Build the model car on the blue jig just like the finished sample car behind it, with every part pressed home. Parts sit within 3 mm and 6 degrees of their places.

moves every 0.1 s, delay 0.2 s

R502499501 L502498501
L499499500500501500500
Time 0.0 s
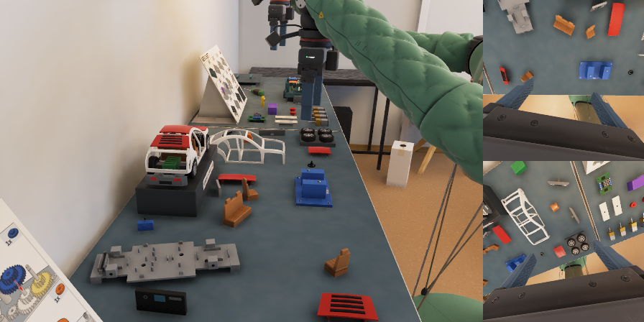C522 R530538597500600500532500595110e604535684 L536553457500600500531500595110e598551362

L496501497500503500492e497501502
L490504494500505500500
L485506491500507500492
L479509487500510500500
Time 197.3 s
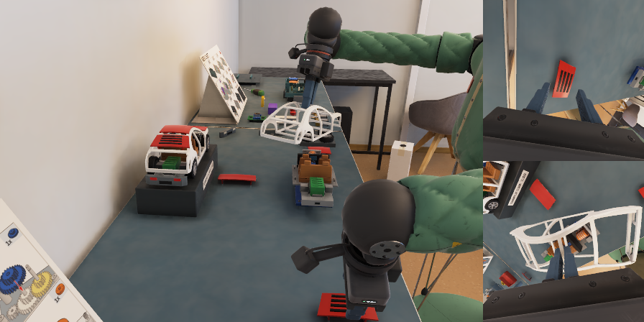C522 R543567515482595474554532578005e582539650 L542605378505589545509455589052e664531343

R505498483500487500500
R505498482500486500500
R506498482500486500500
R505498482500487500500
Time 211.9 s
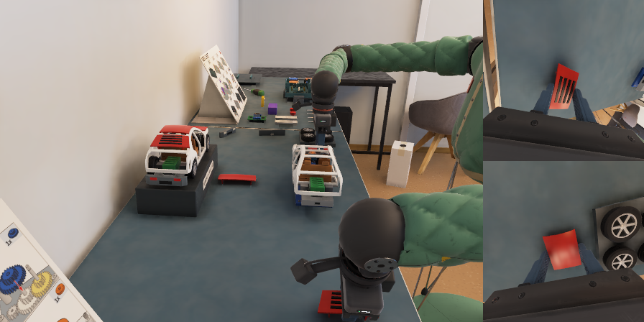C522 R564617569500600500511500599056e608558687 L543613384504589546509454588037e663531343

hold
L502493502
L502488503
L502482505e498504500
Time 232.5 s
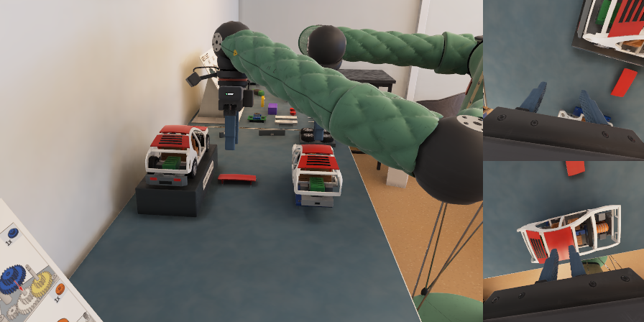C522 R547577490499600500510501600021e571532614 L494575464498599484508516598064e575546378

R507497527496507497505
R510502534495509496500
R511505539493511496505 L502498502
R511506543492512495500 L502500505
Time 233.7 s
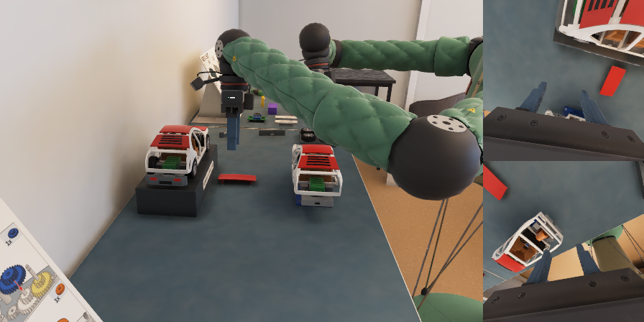C522 R558579538513595472554517583049e593551670 L495581478498599484508517598064e568548386

R511510547494511491500 L504517546
R511510546494511491500 L504516541
R511512546493511490503 L503516535
R510512547493511490500 L502517526
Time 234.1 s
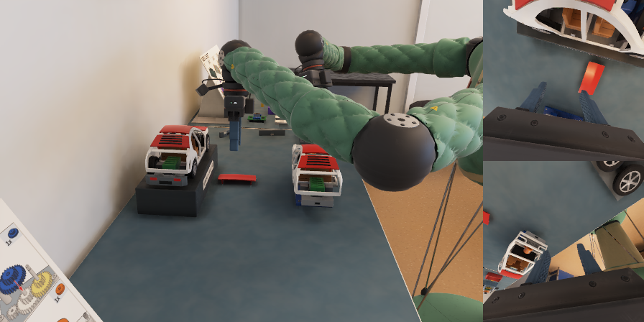C522 R562583558519590460570517570052e610560689 L496588498499599484508516598064e558551397

R509511547493511490500e544515528 L502519519
R509511544494510489500 L503520512
R510511542495508489500 L503522508
R508510537496507491500 L502523506
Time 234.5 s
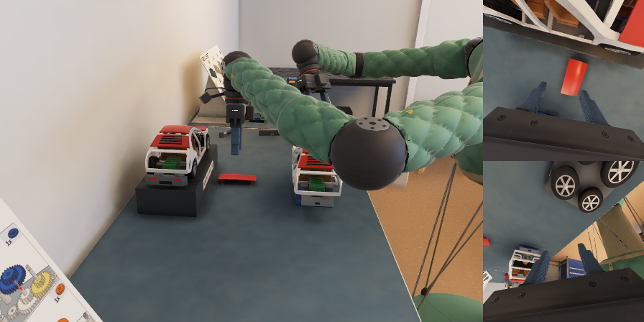C522 R566588579524581447583512555055e631567704 L496597510499599484508516598064e553555405

R507508531496506493503 L501521506
R507509522497505494500 L501517504
R507512514498504495500 L501511503
R506515504499502497500e506506501 L501504501
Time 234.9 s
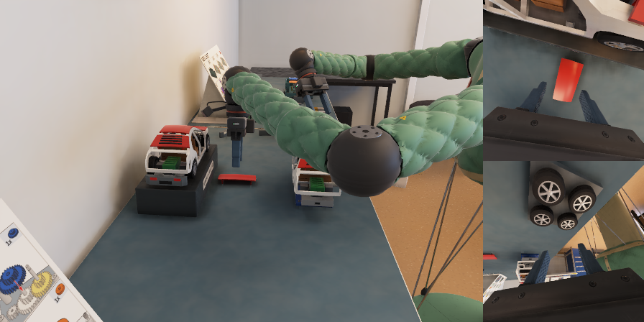C522 R569593595528574439589504545055e647571712 L497607513499599484508516598064e552560407

R506516498499501499500
R506516492
R506517490
R505514490500500500500
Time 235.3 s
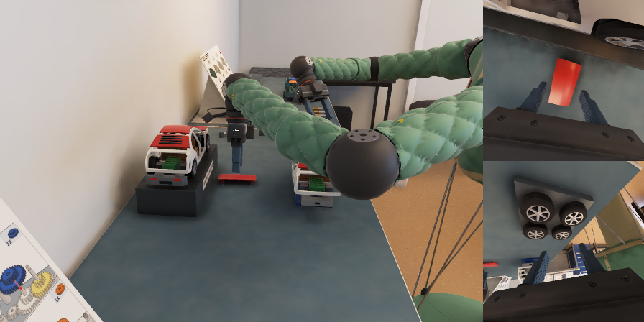C522 R572599598529571436591500541058e652573714 L497610514499599484508516598064e552561408

R504508493
R503504497
hold
hold
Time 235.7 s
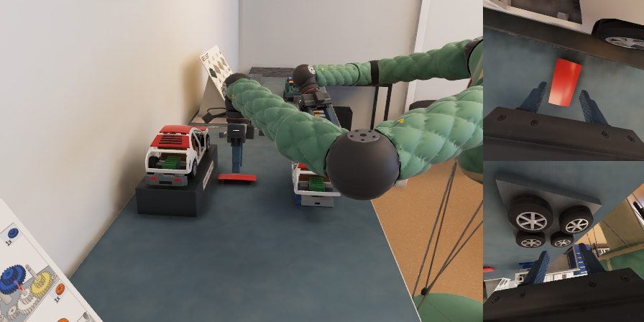C522 R573606594529571435591500541058e652577713 L497610514499599484508516598064e552561408

hold
R502501497 L501502500499500500496
R503504495 L501505499499500500493
R503505494 L501507499499500500500
R503505494 L502508499499500500500
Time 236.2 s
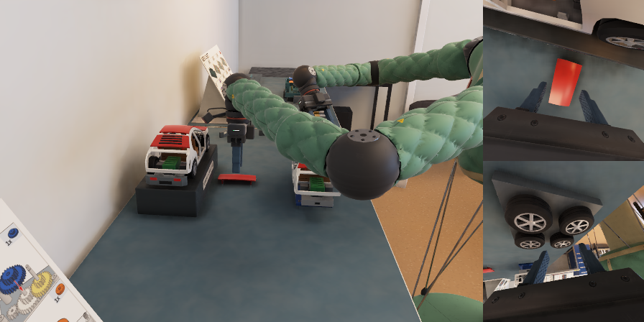C522 R574607593529571435591500541058e652577713 L497610514499599484508516598064e552561408

R503504495 L502507499
R503503496 L501505499
R503503496 L501504499
R502503496 L501503499
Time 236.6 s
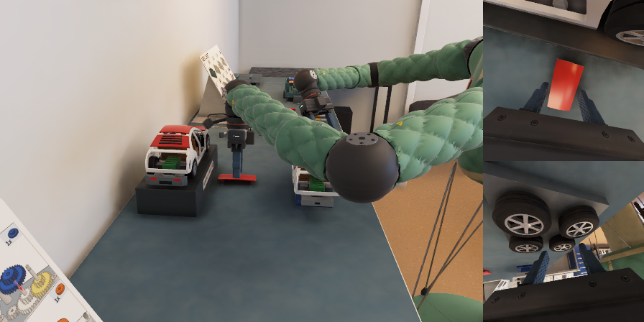C522 R575609591529571435591500541058e651579712 L497614513499598482508518598057e552563408

L501501500
hold
R502499500
hold
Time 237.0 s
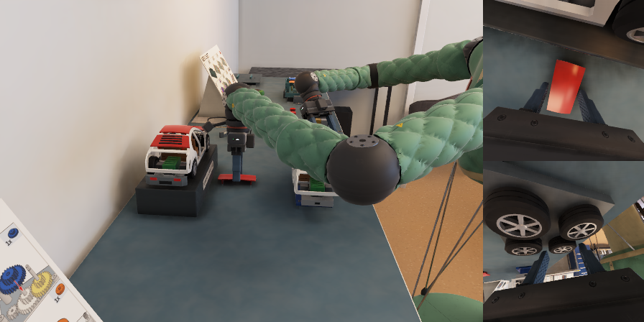C522 R575611589529571435591500541058e651580712 L497616513499598483508518598057e553563408

hold
hold
L501499500500500501493
hold
hold
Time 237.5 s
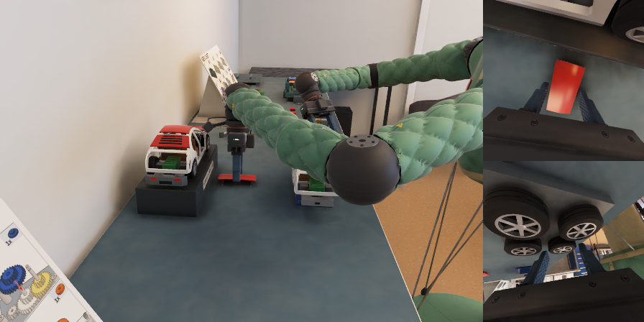C522 R575611589529571435591500541058e651580712 L497616513499598483508518598057e553563408

L501498500500500500493
hold
hold
hold
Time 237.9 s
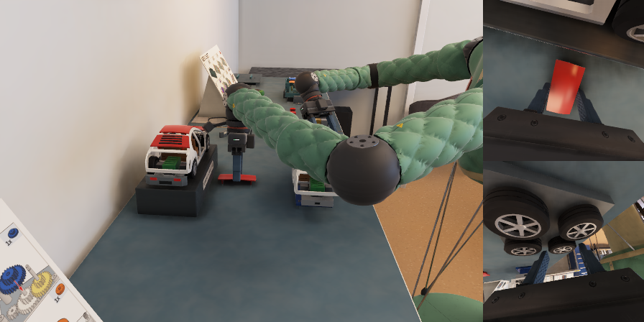C522 R575611589529571435591500541058e651580712 L497616513498598483508518598049e553564408

L501498500500500500493
L501498500500500500504
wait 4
L502496500
L502493500
L502492500
L502491500
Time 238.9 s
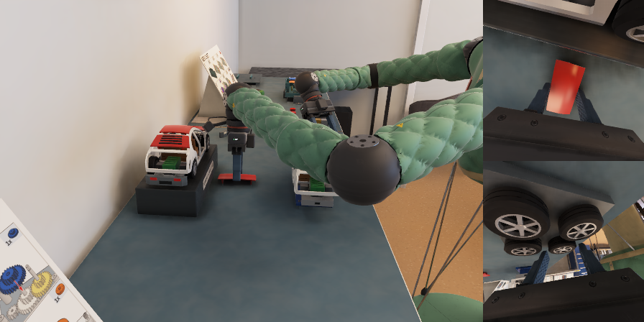C522 R575611589529571435591500541058e651580712 L497616513498598483508518598049e553563408

L503489500
L504486501e496494505
L506481502
L507474502
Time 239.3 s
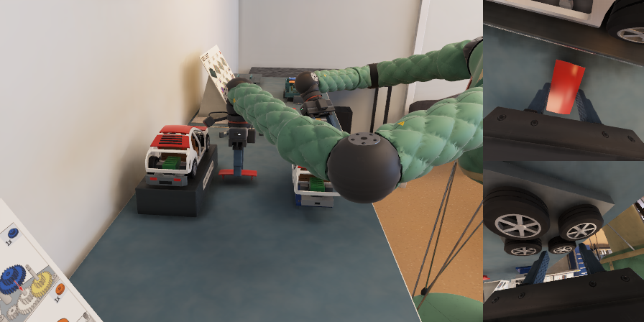C522 R575611589529571435591500541058e651580712 L498612513498598483508517598049e553562407

L507469502
L508467502
L510467503e494478506
L512470503e495473504
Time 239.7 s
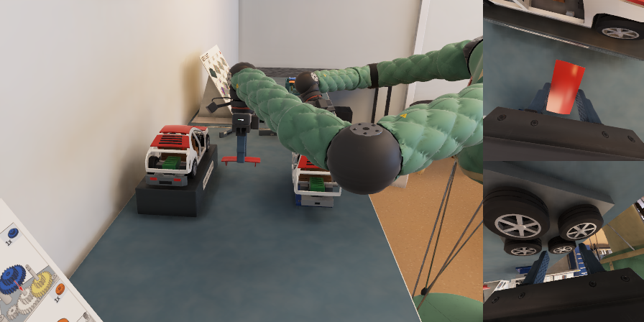C522 R575611589529571435591500541058e651580712 L500601513498598483508517598049e552558407

L516473503e497475502
L520477503e498478502
L524481503
L528484503
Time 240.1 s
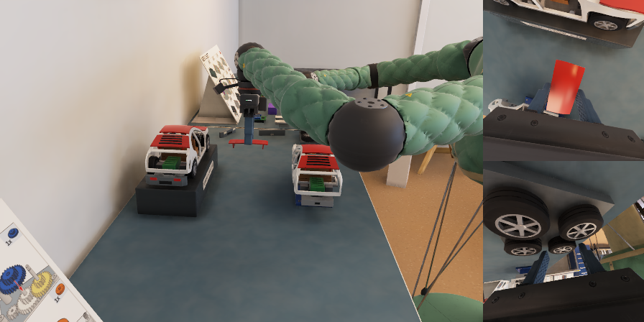C522 R575611589529571435591500541058e651580712 L506589514498598482508518598049e552548406

L533490503e499497501
Re496501499 L536493504499501499500e500489500
Re496498499 L538495505e500485500
R501498501500500500500 L539494505
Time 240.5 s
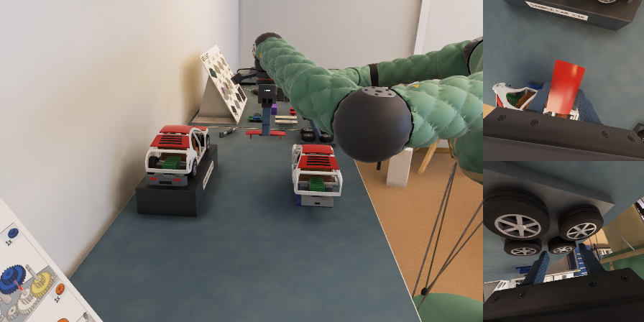C522 R575611589529571435591500541058e651580712 L518585516498598482508518598049e553543405

L539497504
L538497504e499499501
L535497504
L532497505
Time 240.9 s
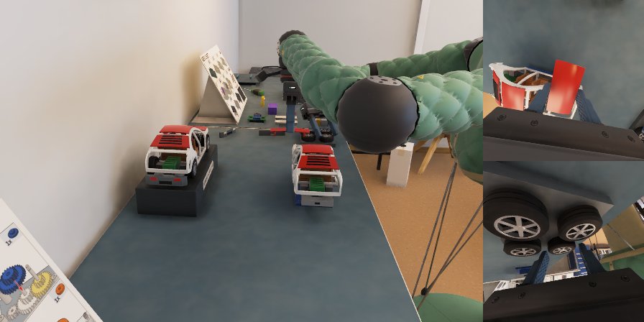C522 R575611590529571435591500541058e651579712 L535583518498598482509518598049e554539403

L525499504
R501499500 L518503502
L512507500
L508510499
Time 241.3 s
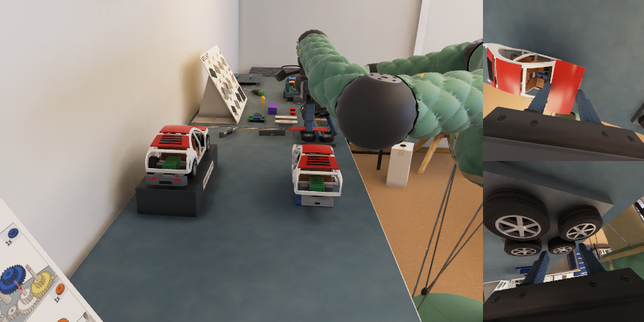C522 R575611590529571435591500541058e650580712 L546583519498598482509518598049e554538404

L505512499
L503512499
L503511499500501500500
L503509500
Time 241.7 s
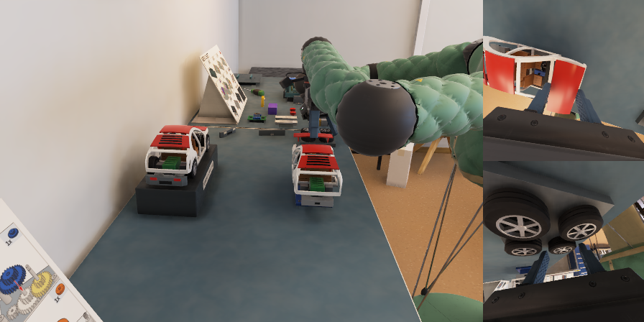C522 R575611590529571435591500541058e650580712 L549588519499598482509518598049e554540404

L502507500
L501505500
hold
L501500501
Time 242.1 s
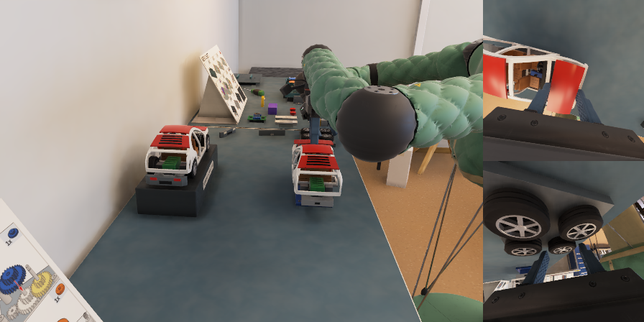C522 R575611590529571435591500541058e650580712 L550592519499598482510518598049e554542403

hold
hold
L501500499501500501500
L502502499
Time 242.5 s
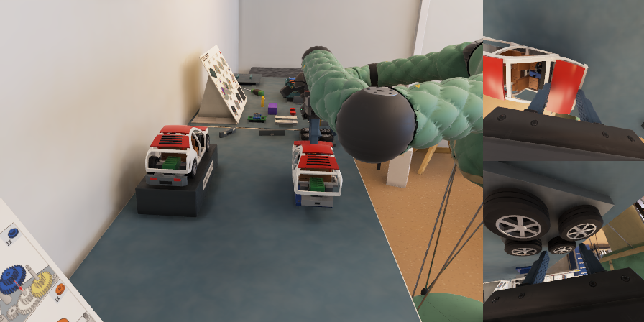C522 R575611590529571435591500541058e650580712 L550593519499598482510518598049e554543403

L502502499
L501502500
L501503500
L501503500
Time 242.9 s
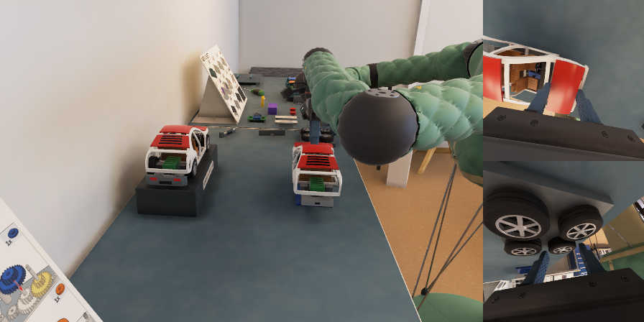C522 R575611590529571435591500541058e650580712 L550594519498598483510517598049e554543403

L501504500
L501505500
hold
hold
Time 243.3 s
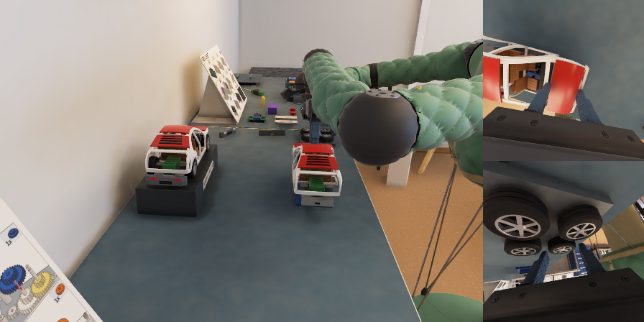C522 R575611590529571435591500541058e650580712 L550595519498598482510518598049e554544403

L501504500
L501502500
L501501500
L501499500
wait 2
R501499500500500500460 L502499500500500500515
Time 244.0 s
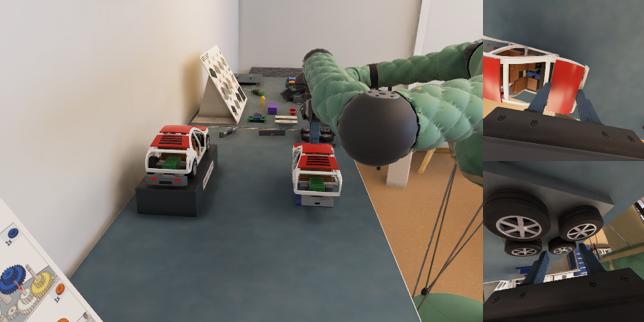C522 R575611590529571435591500541058e650580712 L550595519498598483509518598049e554544403

R501499500500500500460 L502499500500500500506
R501499500500500500460
R501499500500500500460
R501499500500500500490
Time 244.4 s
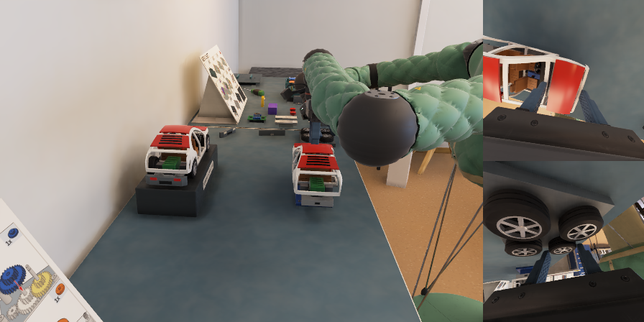C522 R575611590529570435591500541049e650580712 L550595519498598482509518598060e554544403

R501499500500500500490
R501499500500500500490
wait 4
L501495501
L501491502
L501489502
L502487501
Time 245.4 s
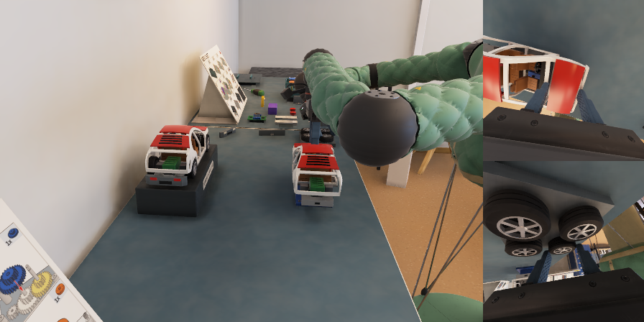C522 R575611590529570435591500541049e650580712 L550594519498598483509518598055e554543403

L503482498
L503477495
L503471493
L504468490500501500500e505486494
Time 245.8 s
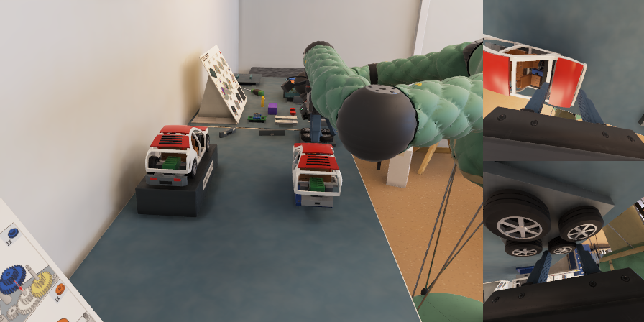C522 R575611590529570435591500541049e650580712 L550589519498598483509518598055e554541403

L505471485501503501500
L504476479502505501500
L503483471504508501500
L503490464505510501500
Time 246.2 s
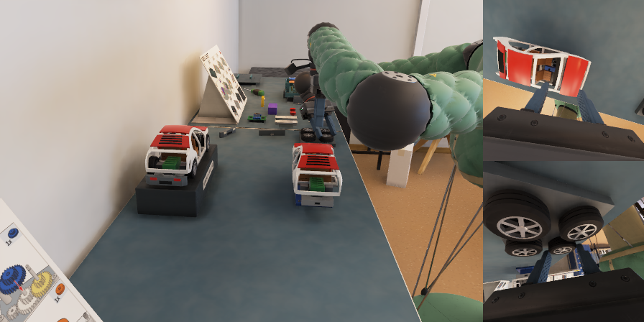C522 R575611590529570435591500541049e650580712 L551577515497599483511517598055e558536398

L503492458506513502500
L503492455506514502500
L503493453506515503500e556504452
L503494452506515503500
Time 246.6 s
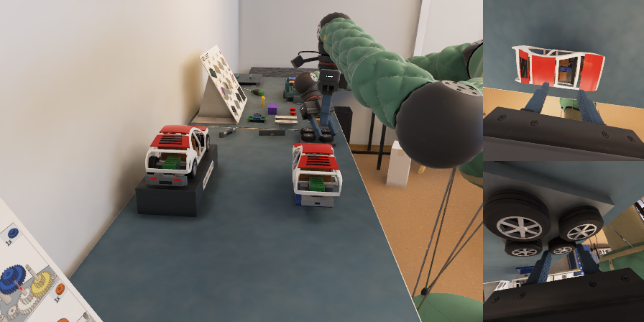C522 R575611590529570435591500541049e650580712 L552572500493599492526510596055e573537381

L503493452506515504500
L504493453506515504500
L505494455505515504500
R501498501 L507497454505516504504
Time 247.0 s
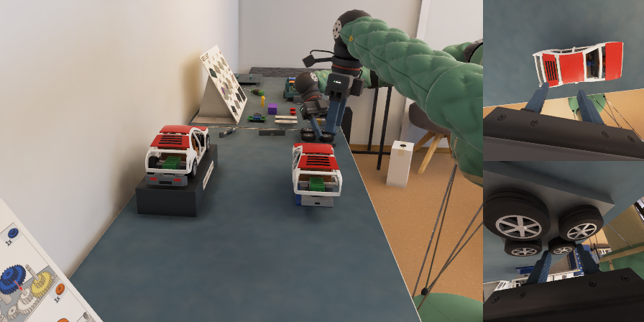C522 R575611589529571435591500541049e650580712 L553569479487599503547503588055e601540360

R501496501 L510500454505516503500
R502494500 L513502455505516503500
R501494500e497502498 L514505455505517502500e567509486
R501493501 L515507456505517502500
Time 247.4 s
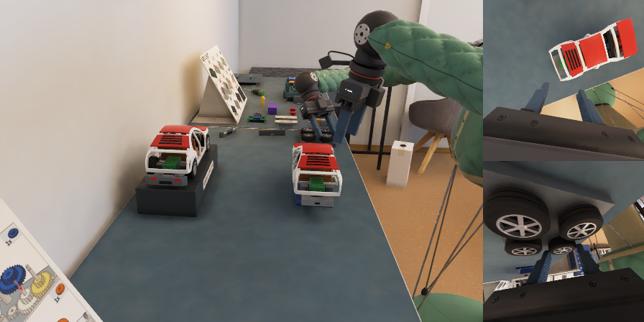C522 R575610590529570435591500541049e650580712 L556568459484598515566499575059e632543347

R500493501 L515508456505516502500
R501493501 L515508456505516503500e554510499
R501493500e497496500 L515507457505517503500
R501492500 L514506457505516504500e544513503
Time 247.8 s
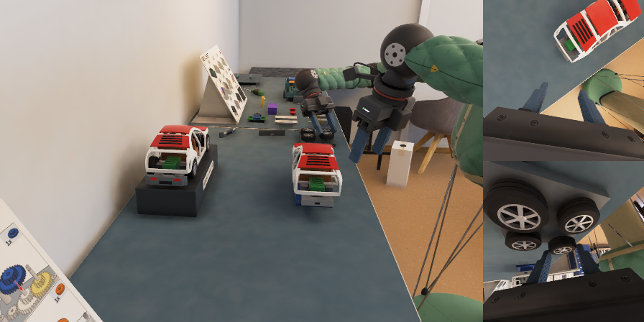C522 R575608590529571435591500541049e650580712 L562572439486595527583496556059e662547343

R501492501 L514506461504514504500
R501494501 L513506464504513504500
L511503471503511503500e521509504
L509503477503509502504
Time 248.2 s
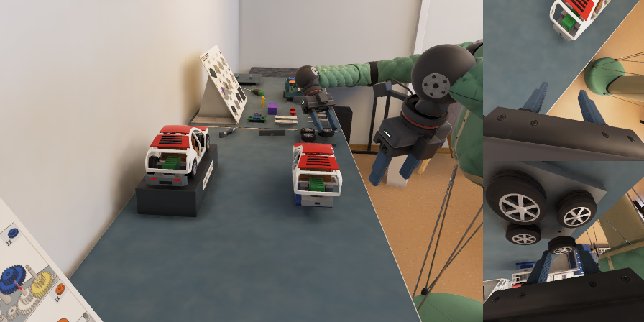C522 R575605589529571436591500541049e649578712 L568576421489592537594498535059e684552344

R501499500 L506502484502506502500
L505501490501504501500
L503499495500502500497
hold
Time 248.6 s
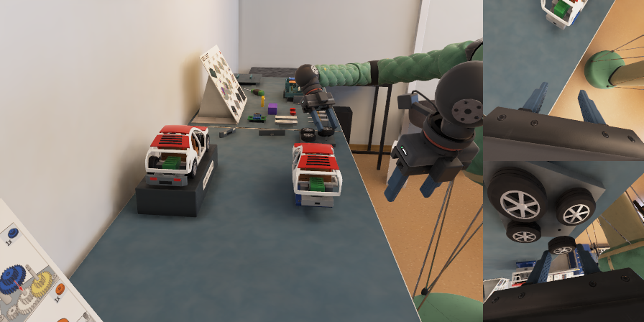C522 R575605589529570435591499541049e649577712 L571577410490590543598500522062e693556346

hold
hold
hold
hold
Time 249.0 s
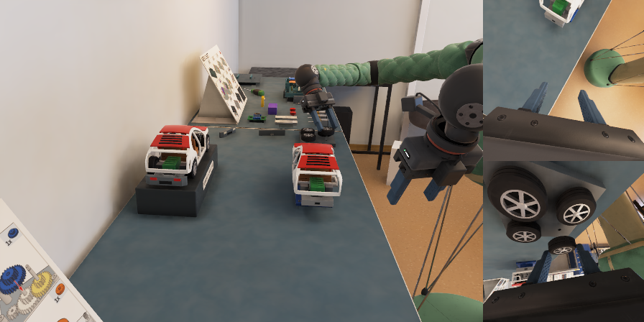C522 R575605589529570435591500541049e649577712 L572578408491590543598500520059e694556346

R501494499
R502489497
R502482494
R502477492
R503476489500500502500
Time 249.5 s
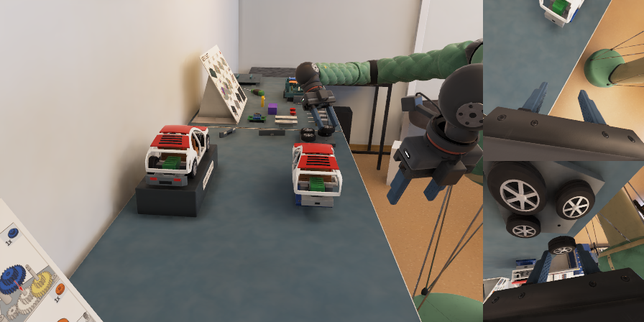C522 R575602588529571436591500541049e649577712 L572578409491590543598500520059e694556346

R504477485501499503500
R504482481502497506500 L502498501
R504488476502496509500
R505494471503495512500e476494489
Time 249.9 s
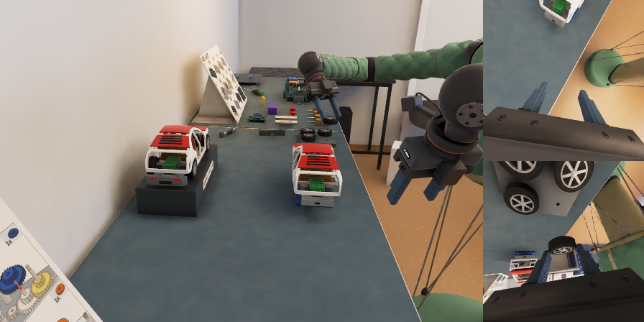C522 R576592582528572437591502542049e644573711 L572578409491590543598500520059e694556346

R506496467504494514500
R506497465505493515500
R506496463505493516500
R505496463505493516500
